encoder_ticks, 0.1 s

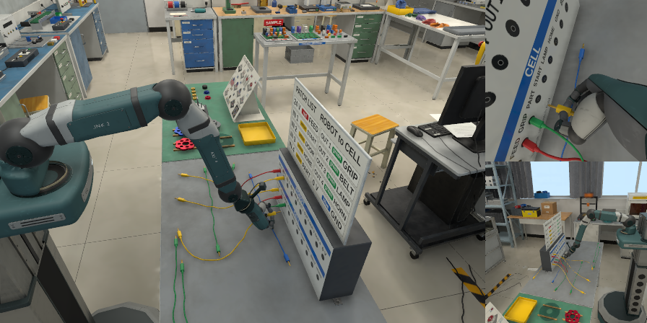R joints 0 73 89 -18 121, 701 25 70, 72 52 -46, 3 -69 -73, 2, tips 19 34 107, 18 56 109, 7 45 63. Torso joints 822. Base. Camera 354 -718 889, 24 78 -58, 96 -29 1
2044,2879,3063,1838,3420,2,19,34,107,18,56,109,7,45,63,822,0,0,2048

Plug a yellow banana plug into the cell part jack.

2049,2904,3007,1869,3417,0,19,45,101,21,45,102,7,45,63,822,0,0,2048
